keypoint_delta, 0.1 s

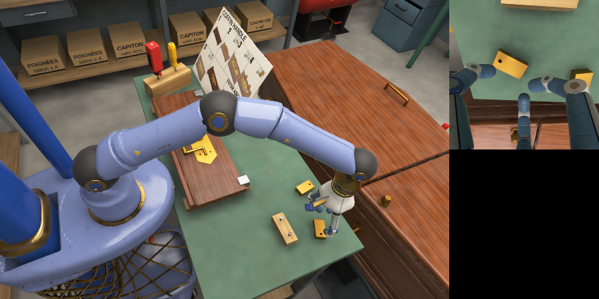R 309 755 353, 0 100 0, 9 0 100, 39, tips 0 -52 143, 13 7 136, -13 8 136. Base. Camera 809, 2 79 61, 100 -2 0

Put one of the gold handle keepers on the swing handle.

R500500500500500496500500505t500484503i494496502m507496502
